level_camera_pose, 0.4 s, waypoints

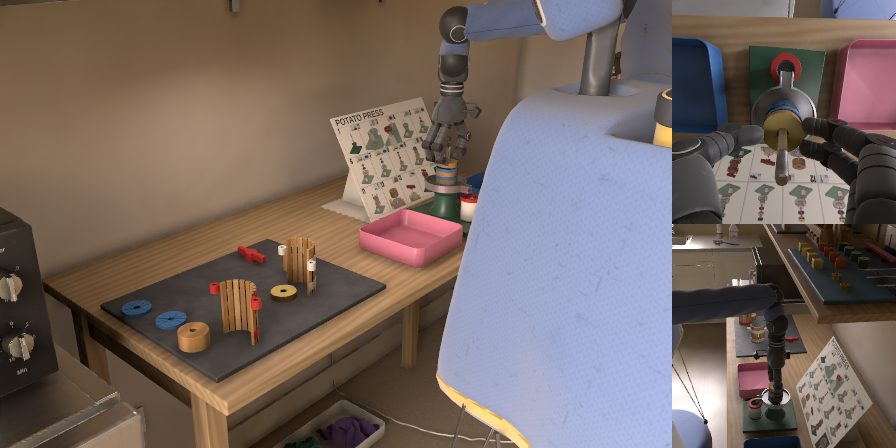R 298 483 1656, 0 100 0, -70 0 -71, 42, tips 0 -35 159, 15 29 160, -15 30 160. Base. Camera 645, 0 37 93, 100 0 0
R574621664500600500430500429042t500500500i500500500m500500500 B500500500

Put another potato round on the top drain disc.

R574621664500600501430500429050t500496507i500505500m500505500
